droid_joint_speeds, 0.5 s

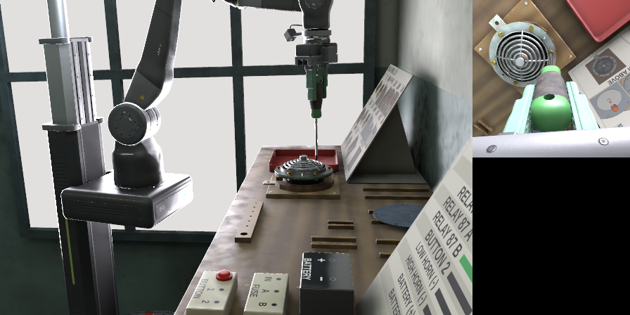R joints -8 29 68 0 82 -150, 584 8 224, 1 0 -100, 38 93 0, 31. Torso joints 424. Base. Camera 893 -1253 378, -38 90 -23, 93 38 -4

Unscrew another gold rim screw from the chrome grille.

[0.01, 0.00, -0.05, 0.01, 0.07, 0.35, 0.81, 0.000, 0.000, 0.000, 0.000]
